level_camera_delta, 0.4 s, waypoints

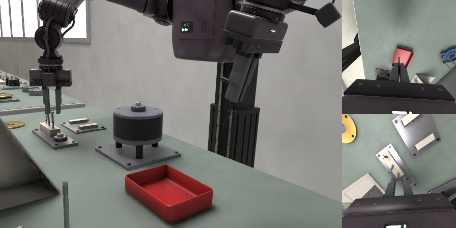R -346 200 887, 0 100 0, 98 0 19, 19. L 107 70 483, -19 97 17, -66 0 -75, 5. Base. Camera 293, 1 22 98, 100 -4 0

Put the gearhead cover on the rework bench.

R501493499500500500500 L500500500500500500495 B500500500
